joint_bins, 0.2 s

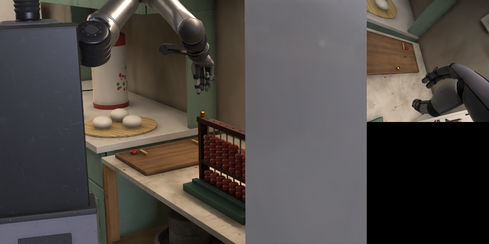R joints 125 29 -104 136 -82 92 44, 87 -465 277, 0 0 -100, 82 -57 0, 33, tips 12 16 104, 20 62 105, 5 62 105, -8 34 55. Torso joints 832. Base. Camera -1583 -54 628, 95 -20 -25, -22 -98 -3

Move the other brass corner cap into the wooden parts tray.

135 152 109 123 118 142 110 105 128 128 128 128 128 128 128 128 128 128 128 128 128 128 128 128
